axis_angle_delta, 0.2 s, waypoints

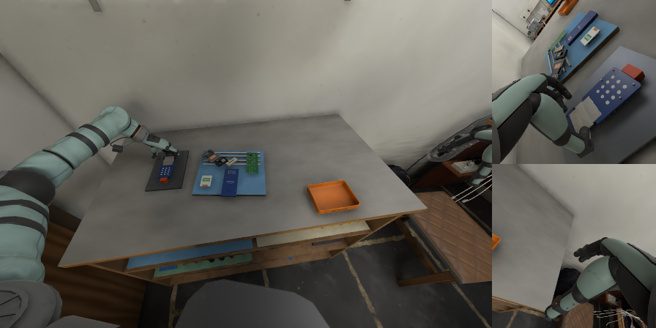R 460 -428 218, 0 0 -100, 100 0 0, 81, tips 13 -10 103, 18 89 104, 3 90 105. L 541 395 38, 0 0 -100, -23 97 0, 34, tips 13 -7 93, 13 -71 93, 5 -37 62. Base. Head 8 41. Camera 144 12 510, 65 11 -75, 15 -99 -2

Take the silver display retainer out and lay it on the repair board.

right position: 0.0 0.0 0.0
left position: 0.0 0.0 -0.6; thumb: 0.0 0.0 0.0; index: 0.0 0.0 0.0; middle: 0.1 0.0 0.0
base: 0.0 0.0 0.0
